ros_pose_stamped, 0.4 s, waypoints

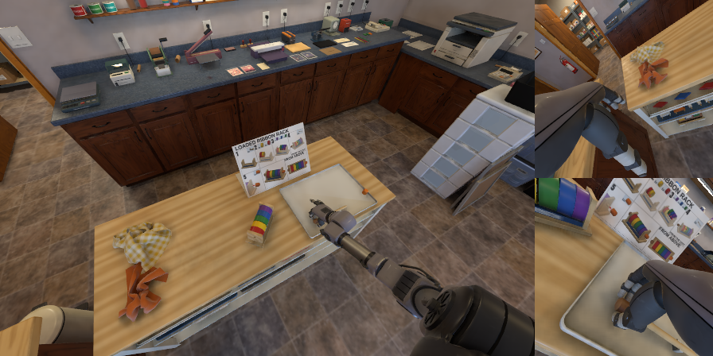R 388 -528 24, 5 -2 -100, 96 -27 5, 26, tips 15 25 124, 22 66 125, 5 66 125, -20 145 97, -44 122 86. L 352 400 224, 0 0 -100, -100 0 0, 96, tips 15 12 123, 26 -105 124, 5 -106 125, -16 -106 122, -40 -102 103. Base. Head -42 52. Camera 216 -50 946, 46 -41 -79, -67 -74 0
right_pose: {position: {x: 0.3878, y: -0.5279, z: 0.0239}, orientation: {x: 0.795, y: 0.606, z: 0.015, w: 0.023}}
right_gripper: {position: 0.0265}
right_thumb: {thumb_x: 0.0148, thumb_y: 0.0246, thumb_z: 0.1245}
right_index: {index_x: 0.0222, index_y: 0.0663, index_z: 0.1251}
right_middle: {middle_x: 0.0050, middle_y: 0.0659, middle_z: 0.1253}
right_ring: {ring_x: -0.0201, ring_y: 0.1448, ring_z: 0.0972}
right_little: {little_x: -0.0442, little_y: 0.1218, little_z: 0.0856}
left_pose: {position: {x: 0.3516, y: 0.4002, z: 0.2242}, orientation: {x: 0.707, y: -0.707, z: 0.000, w: 0.000}}
left_gripper: {position: 0.0960}
left_thumb: {thumb_x: 0.0150, thumb_y: 0.0120, thumb_z: 0.1231}
left_index: {index_x: 0.0259, index_y: -0.1054, index_z: 0.1244}
left_middle: {middle_x: 0.0050, middle_y: -0.1062, middle_z: 0.1253}
left_ring: {ring_x: -0.0161, ring_y: -0.1063, ring_z: 0.1217}
left_little: {little_x: -0.0397, little_y: -0.1020, little_z: 0.1032}
base: {forward: 0.0000, left: 0.0000, turn_left: 0.000}
head: {pan: -0.733, tilt: 0.908}

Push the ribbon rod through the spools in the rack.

right_pose: {position: {x: 0.3865, y: -0.5267, z: 0.0251}, orientation: {x: 0.795, y: 0.606, z: 0.015, w: 0.023}}
right_gripper: {position: 0.0259}
right_thumb: {thumb_x: 0.0148, thumb_y: 0.0249, thumb_z: 0.1244}
right_index: {index_x: 0.0218, index_y: 0.0664, index_z: 0.1251}
right_middle: {middle_x: 0.0050, middle_y: 0.0658, middle_z: 0.1252}
right_ring: {ring_x: -0.0204, ring_y: 0.1456, ring_z: 0.0963}
right_little: {little_x: -0.0444, little_y: 0.1216, little_z: 0.0854}
left_pose: {position: {x: 0.3518, y: 0.4002, z: 0.2243}, orientation: {x: 0.707, y: -0.707, z: 0.000, w: 0.000}}
base: {forward: 0.0000, left: 0.0002, turn_left: 0.000}
